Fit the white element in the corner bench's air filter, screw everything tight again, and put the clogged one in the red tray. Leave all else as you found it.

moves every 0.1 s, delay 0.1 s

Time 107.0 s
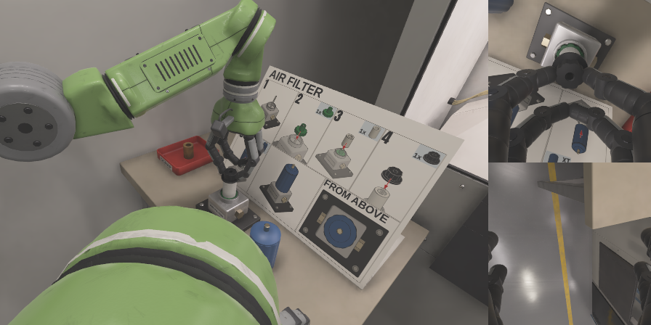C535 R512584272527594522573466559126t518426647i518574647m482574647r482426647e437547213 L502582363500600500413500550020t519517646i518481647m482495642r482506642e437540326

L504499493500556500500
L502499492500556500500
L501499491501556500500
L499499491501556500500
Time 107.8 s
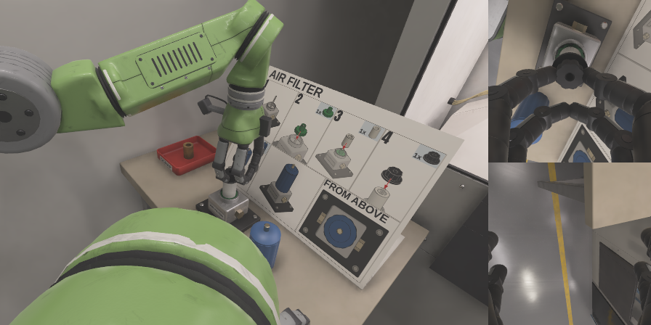C535 R512583272527594522573466559126t518426647i518574647m482574647r482426647e437547213 L504582357500600499556500583020t519517646i518481647m482495642r482506642e436535323

L492499496500556500500
L491499497500556500500
L491499499500557499500
L491499501500557499500
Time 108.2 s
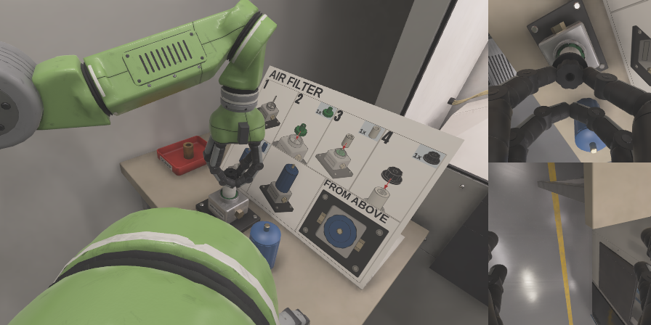C535 R512583272527594522573466559126t518426647i518574647m482574647r482426647e437547213 L500582355500600500599500515020t519517646i518481647m482495642r482506642e433532321

L491499502500557500500i501529487
L492499504501556500500i501529487
L493499505500557499500i501529487
L494499507500557499500i501529487
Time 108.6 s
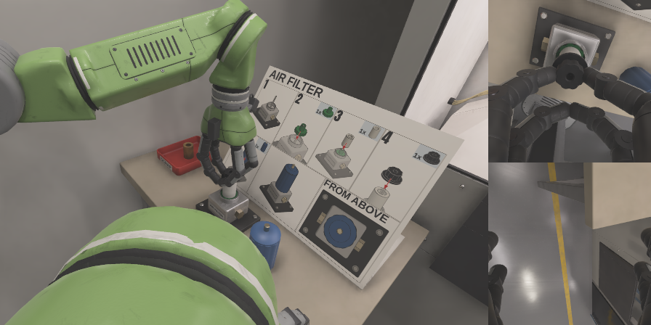C535 R512583272527594522573466559126t518426647i518574647m482574647r482426647e437547213 L497582356499600500578501438020t519517646i518481647m482495642r482506642e430529320

L495499507500555500500i501529487
L497499507500547500500i502529487
L499499505499537500500i502529487
L499499503499522499500i502529487
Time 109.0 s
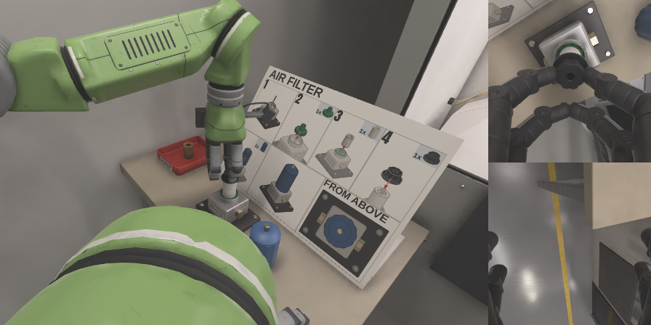C535 R512583272527594522573466559126t518426647i518574647m482574647r482426647e437547213 L495582358499600500516500401020t519518647i518482647m482495642r482506642e428526321

Li502528487
L500499499500501500500i502528487
Li502528487e500488499
Li502528487e499488500
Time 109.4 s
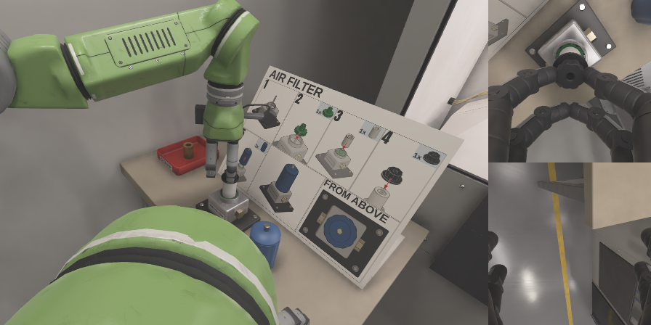C535 R512583272527594522573466559126t518426647i518574647m482574647r482426647e437547213 L495582359499600500503500400020t519518647i518482647m482495642r482506642e428525321

Li502528487
Li502528487
Lt500486495i502522491m500510496r500490496
L500499499500499500500t500495499i501508498m500503499r500497499
L500499499500497500500t500501500i500499500m500499500r500501500
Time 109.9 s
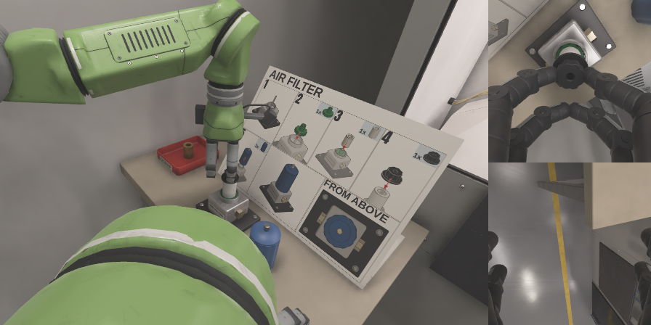C535 R512583272527594522573466559126t518426647i518574647m482574647r482426647e437547213 L495582359499600500503500400020t519518647i518482647m482495643r482506643e428523321

L500499498500495499500t500501500
L499500498500492499500t500502500i500498500m500498500r500501500
L499500497500484500500t500502500i500498500m500498500r500502500
L500500495499474500500t500505500i500495500m500492501r500507501
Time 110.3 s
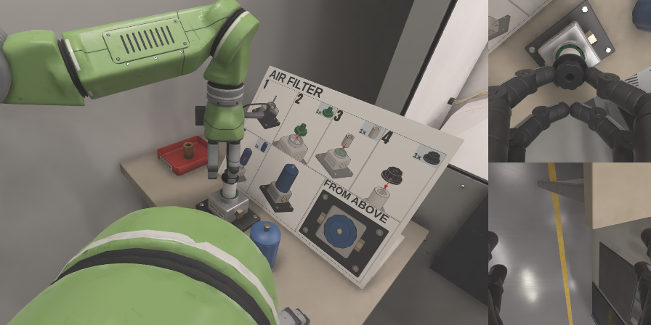C535 R512583272527594522573466559126t518426647i518574647m482574647r482426647e437547213 L495582359500600500513500401025t519520647i518480648m482492643r482508643e428524321

L502499494500460500500t500504499i500497499m500489502r500511502e502503499
L503499493500449500500t500501500m500488503r500511503e503503499
L504499493500445500500i500500499r500509502
L505500493500444500500t500499500m500495502
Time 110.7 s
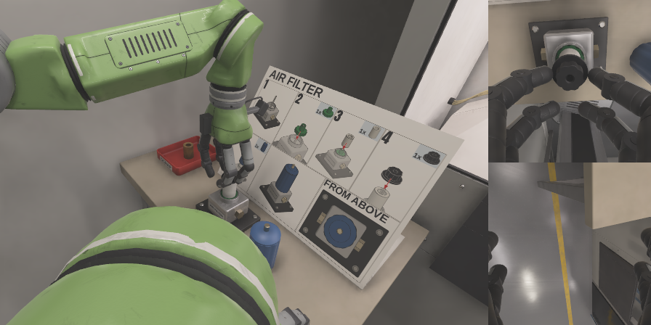C535 R512584272527594522573466559126t518426647i518574647m482574647r482426647e437547213 L497582356500600500568500427031t519524647i518477647m482482645r482518645e428525320

L507499495500444500500m500497501r500503501
L507500497500444500500r500502501
L508499499500444500500
L508499501500444500500m500499500
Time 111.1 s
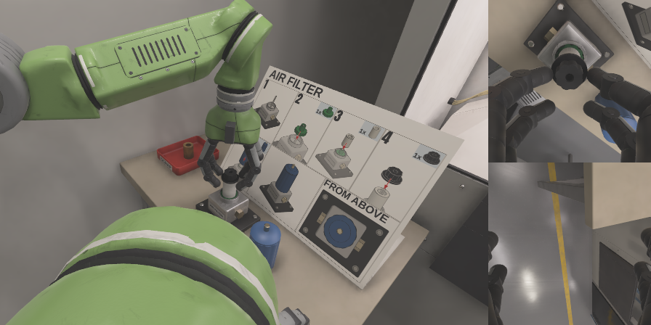C535 R512583272527594522573466559126t518426647i518574647m482574647r482426647e437548213 L500582355500600500600500500030t519523647i518477647m482478647r482522647e431529321

L507499503500444500500
L506500504501443500500
L505500505501444500500
L504499506500443499500
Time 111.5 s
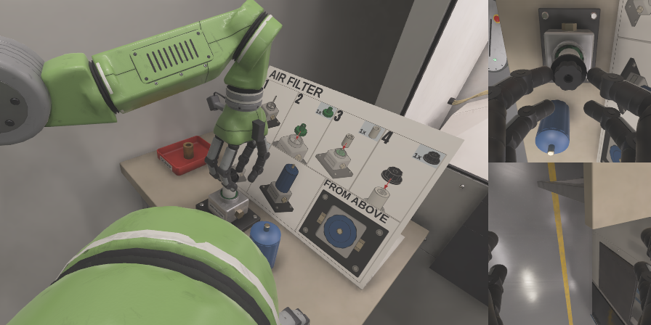C535 R512583272527594522573466559126t518426647i518574647m482574647r482426647e437548213 L503582356500600500568500574031t519523647i518477647m482477647r482523647e435532322

L502499508500444499500
L500499508500444500500
L498499508500444500500
L497499508500444500500
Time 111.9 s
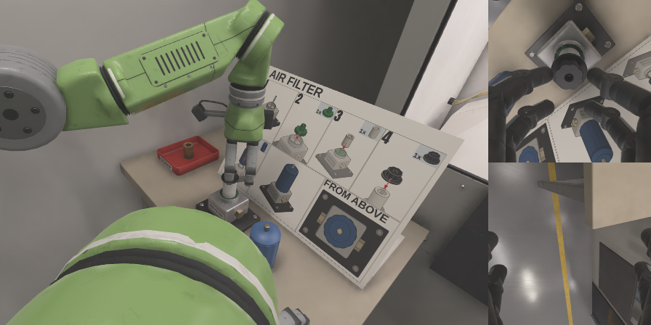C535 R512583272527594522573466559126t518426647i518574647m482574647r482426647e437548213 L504582360500600500492500600031t519523647i518477647m482477647r482523647e437534324

L496499507500444500500
L494499506500443500500
L493499505500444500500
L491499504501444500500e497504501
